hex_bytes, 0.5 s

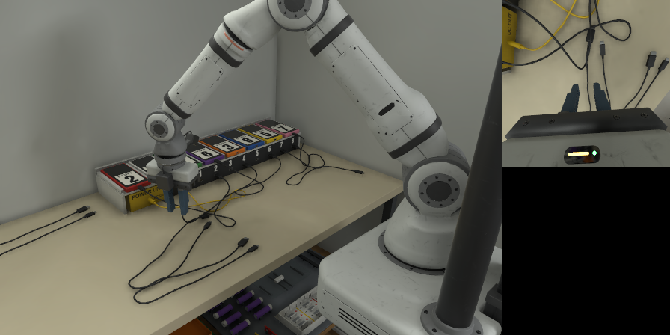R -175 518 871, 3 100 8, 93 0 -38, 26. Base. Camera 600, 0 43 90, 100 0 0

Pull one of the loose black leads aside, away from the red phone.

7B4815A687F8805837C39800800800
